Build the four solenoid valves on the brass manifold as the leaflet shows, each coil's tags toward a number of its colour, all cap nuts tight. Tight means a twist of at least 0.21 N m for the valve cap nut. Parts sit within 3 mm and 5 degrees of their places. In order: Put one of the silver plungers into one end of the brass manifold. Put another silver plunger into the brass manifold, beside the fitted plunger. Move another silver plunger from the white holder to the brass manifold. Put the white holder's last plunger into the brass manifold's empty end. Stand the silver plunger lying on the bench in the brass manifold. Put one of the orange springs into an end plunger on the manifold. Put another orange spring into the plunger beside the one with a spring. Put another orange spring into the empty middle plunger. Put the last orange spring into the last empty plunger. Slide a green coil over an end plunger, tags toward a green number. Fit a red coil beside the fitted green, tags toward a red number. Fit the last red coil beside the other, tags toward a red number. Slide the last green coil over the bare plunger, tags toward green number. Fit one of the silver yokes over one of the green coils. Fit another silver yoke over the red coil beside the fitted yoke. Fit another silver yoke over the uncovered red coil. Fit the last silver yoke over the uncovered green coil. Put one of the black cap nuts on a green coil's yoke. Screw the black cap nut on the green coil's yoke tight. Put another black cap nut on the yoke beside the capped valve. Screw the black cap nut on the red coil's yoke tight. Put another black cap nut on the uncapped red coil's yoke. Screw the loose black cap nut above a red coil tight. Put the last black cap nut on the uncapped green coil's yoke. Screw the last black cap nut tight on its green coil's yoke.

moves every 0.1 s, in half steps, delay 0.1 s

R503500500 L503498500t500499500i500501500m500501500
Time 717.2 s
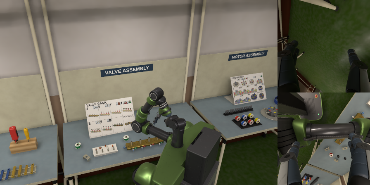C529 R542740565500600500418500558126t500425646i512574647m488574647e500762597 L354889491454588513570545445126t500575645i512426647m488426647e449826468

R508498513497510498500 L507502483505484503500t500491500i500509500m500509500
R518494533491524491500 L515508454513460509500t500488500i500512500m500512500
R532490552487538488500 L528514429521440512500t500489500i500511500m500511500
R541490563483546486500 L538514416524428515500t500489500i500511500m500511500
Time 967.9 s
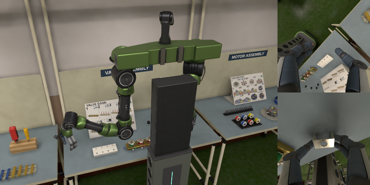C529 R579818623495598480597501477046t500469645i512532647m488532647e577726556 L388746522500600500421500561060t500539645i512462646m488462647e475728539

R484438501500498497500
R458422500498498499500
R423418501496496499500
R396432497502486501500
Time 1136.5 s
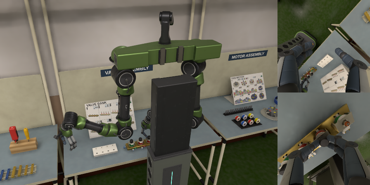C529 R518807618517598495594482471017t500482644i512517646m488516647e592727566 L388746522500600500421500561060t500539645i512462646m488462647e475728539

R502498501502530501500
Rt500522490m500480491
hold
hold
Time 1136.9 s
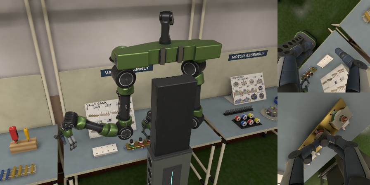C529 R518807618515599493590483460017t500482644i512517646m488516647e593727566 L388746522500600500421500561060t500539645i512462646m488462647e475728539

hold
R503498500500482500500t500511496i500491497m500489496
R503496500498458499500t500499500i500499500m500499500
R503496500498428499500t500499500i500501500m500502500
R503494500500404500500t500498500i500503500m500503500
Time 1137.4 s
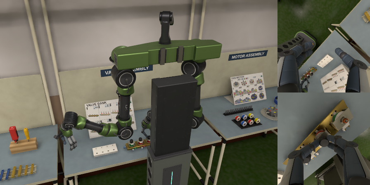C529 R518807618516599494594483469019t500480645i512517646m488517647e593727566 L388746522500600500421500561060t500539645i512462646m488462647e475728539

R502496497500390500500t500498500i500504500m500504500
R502498497500384500500t500495500i500507500m500508500
R501502496499384502500t500494500m500506500
R502504497499390502500i500504500
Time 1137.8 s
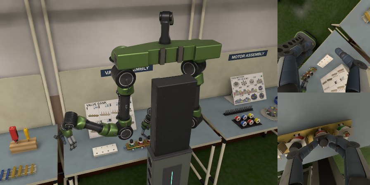C529 R518806618517598507591482538030t500475645i512522646m488523647e589728567 L388746522500600500421500561060t500539645i512462646m488462647e475728539

R502504497499424502500t500499500i500502500
R501502498
R501500498498488499500
hold
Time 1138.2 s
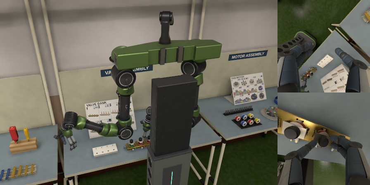C529 R518807617512598513568483572035t500473645i512525646m488525647e588728569 L388746522500600500421500561060t500539645i512462646m488462647e475728539

Rt500500501
Rt500503501i500496501m500495500
Rt500504500i500496500m500494499
Rt500505500i500495500m500494500
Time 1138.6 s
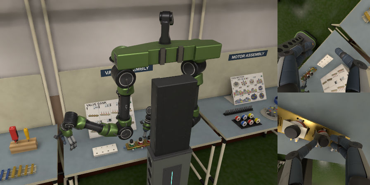C529 R518807617512598512566483573034t500473646i512525647m488525647e587728569 L388746522500600500421500561060t500539645i512462646m488462647e475728539

Rt500505500i500494500m500494500
Rt500505500i500495500m500495500
Rt500501500i500495500m500495500
R503500500500502500500t500499500i500494500m500499500
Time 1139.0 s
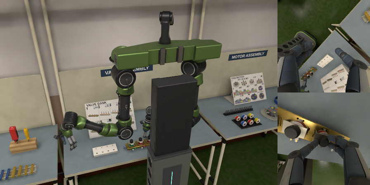C529 R518807617512598512567483573022t500478646i512518647m488518647e587728569 L388746522500600500421500561060t500539645i512462646m488462647e475728539

R501500498500516500500t500505499i500497499m500496499
R501500498500530500500t500516494i500491496m500489495
R501500498500540500500t500524490i500485493m500482493
R500500500502544501500t500520491i500486494m500484493
